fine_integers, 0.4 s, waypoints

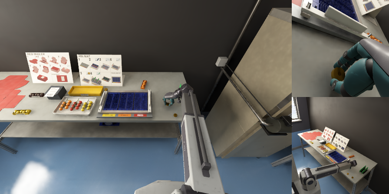R 727 8 40, -1 0 -100, 48 88 0, 21, tips 15 28 121, 24 63 123, 6 65 122, -8 29 72, -17 28 65. Base. Head 1 46. Camera 35 173 832, 70 2 -72, 3 -100 0
72706,759,4011,-7706,-30397,31,2059,1511,2810,12132,2376,6272,12254,625,6466,12211,-775,2940,7184,-1656,2842,6504,0,0,0,252,8002

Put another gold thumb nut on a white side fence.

72492,2164,10086,-7592,-30438,23,561,1703,4806,11429,2206,5248,11969,584,5543,11829,-804,2915,6922,-1519,2903,6694,-7,-11,0,268,8001
